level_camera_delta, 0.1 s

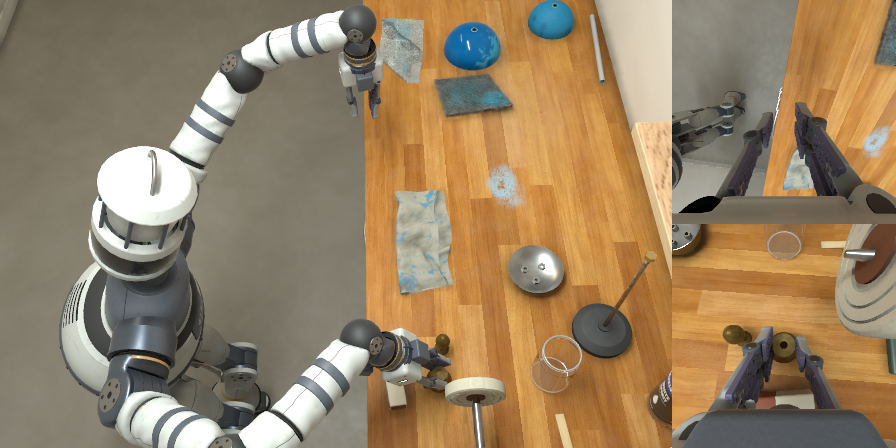R 91 1200 410, 56 83 3, 6 0 -100, 27. L -27 1092 963, 0 100 0, 98 0 18, 28. Camera 1261, -7 85 52, 100 8 0

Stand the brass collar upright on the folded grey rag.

R488480500500500501473 L500500500
